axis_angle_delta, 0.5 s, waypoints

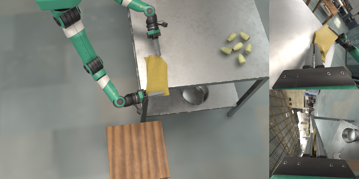R 428 -462 825, 99 13 -11, -11 -2 -99, 7. L 443 -226 846, 13 -84 -53, -60 -49 63, 3. Base. Camera 196 -1057 2316, 5 39 -92, 99 -12 1

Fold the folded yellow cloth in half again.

right position: 0.0 -0.2 0.0; rotation: 0.05 0.00 -1.00 0.5; gripper: 0.7
left position: 0.2 0.1 -0.1; rotation: -0.03 0.84 0.54 3.5; gripper: 0.0
base: 0.0 0.0 0.0
